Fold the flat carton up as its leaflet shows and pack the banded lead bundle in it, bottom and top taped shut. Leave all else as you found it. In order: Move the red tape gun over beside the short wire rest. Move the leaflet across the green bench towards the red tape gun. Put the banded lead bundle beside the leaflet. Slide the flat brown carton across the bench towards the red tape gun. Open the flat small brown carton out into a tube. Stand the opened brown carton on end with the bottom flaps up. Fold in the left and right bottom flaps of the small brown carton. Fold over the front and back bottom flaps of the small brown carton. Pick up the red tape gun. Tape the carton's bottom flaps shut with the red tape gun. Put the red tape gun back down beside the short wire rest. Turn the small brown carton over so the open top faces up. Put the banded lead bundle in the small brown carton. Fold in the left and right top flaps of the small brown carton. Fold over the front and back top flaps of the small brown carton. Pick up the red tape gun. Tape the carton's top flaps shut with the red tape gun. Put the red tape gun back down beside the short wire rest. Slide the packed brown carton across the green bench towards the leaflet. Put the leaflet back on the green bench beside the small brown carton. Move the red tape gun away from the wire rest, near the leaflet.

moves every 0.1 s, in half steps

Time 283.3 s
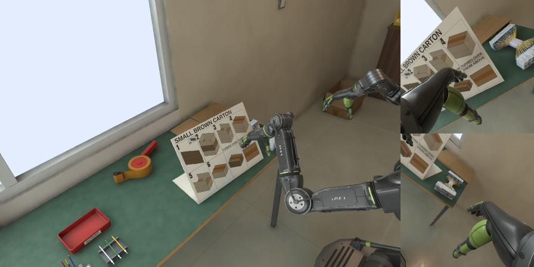C536 R649682528500600500429500570096t515488623i521606624m504606625r487607622l472604602e723671545 L552700492500600500571500430096t515512623i521394624m504394625r487393622l472396602e576697414

R501498498 L501498498
E509498
E532494
E565488
E598482
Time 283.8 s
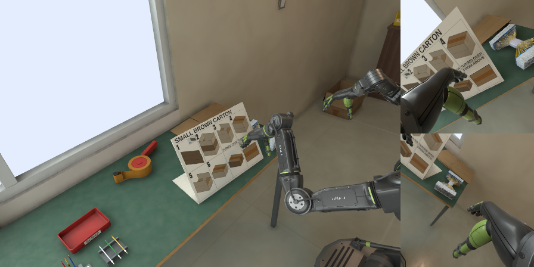C536 R649682528500600500429500571096t515488623i521606624m504606625r487607622l472604602e723671545 L552700492500600500571500430096t515512623i521394624m504394625r487393622l472396602e576697414

E623477
E634475
E632475
E614478
E584484
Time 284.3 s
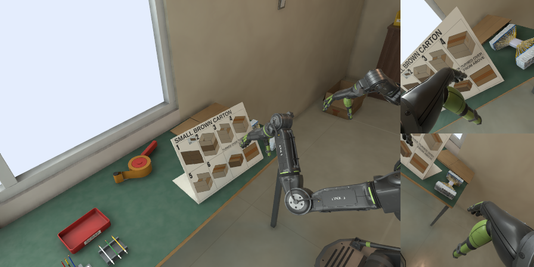C536 R649682528500600500429500571096t515488623i521606624m504606625r487607622l472604602e723671545 L552700492500600500571500430096t515512623i521394624m504394625r487393622l472396602e576697414

E549491
hold
hold
hold
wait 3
R500496498 L500496498
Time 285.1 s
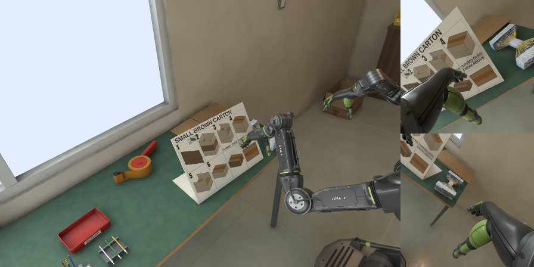C536 R649682528500600500429500571096t515488623i521606624m504606625r487607622l472604602e723671545 L552701492500600500571500430096t515512623i521394624m504394625r487393622l472396602e576697414

R500490498e498492500 L500490498e500492500
R502478498e500480500 L500478498e500480500
R502466498e500468500 L502466498e500468500
R502456498e498460500 L502456498e500460502
R500446498e494454500 L500446498e498454504
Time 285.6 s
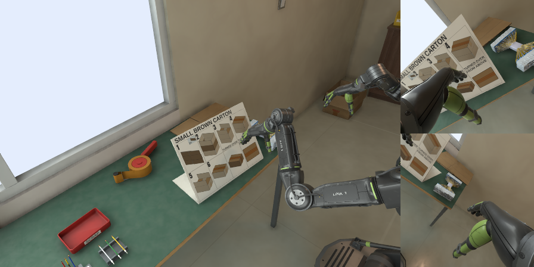C536 R649676528500600500429500571096t515488623i521606624m504606625r487607622l472604602e723665545 L552695492500600500571500430096t515512623i521394624m504394625r487393622l472396602e576691414

R500450498e496456500 L500450498e498456504
R500456496e498460500 L502456498e500460502
R502460496e500462500 L502460498e500460500
R502460498e502462500 L500460498e500460500
R502460498e500462500 L500458498e500460500
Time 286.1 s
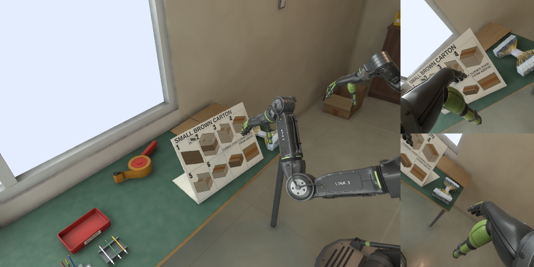C536 R649663528500600500429500571096t515488623i521606624m504606625r487607622l472604602e723653545 L552682492500600500571500430096t515512623i521394624m504394625r487393622l472396602e575679415

R500460498e500462500 L502460498e502462500
R500456498e498458500 L502456498e500458500
R500458498e500460500 L500458498e500460500
R502460498e500462500 L500460498e500462500
R502460498e500464500 L502460498e500462500
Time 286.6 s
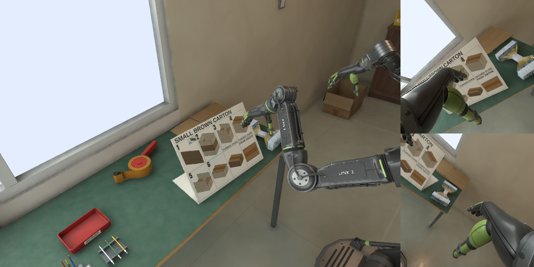C536 R649652528500600500429500571096t515488623i521606624m504606625r487607622l472604602e723642545 L552671492500600500571500430096t515512623i521394624m504394625r487393622l472396602e576669415

R502458498e500462500 L502458498e500460500
R500458496e500460500 L500458498e500460500
R500458496e500460500 L500458498e502460500
R502464498e502464500 L502462496e502462498
R502470498e506468498 L502470498e504468496
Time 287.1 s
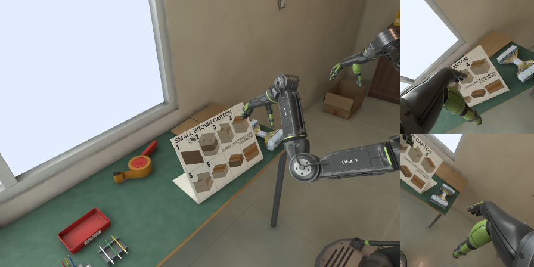C536 R649642528500600500429500571096t515488623i521606624m504606625r487607622l472604602e723632545 L552660492500600500571500430096t515512623i521394624m504394625r487393622l472396602e576658414

R502482498e504480500 L502484498e502482498
hold
hold
hold
hold
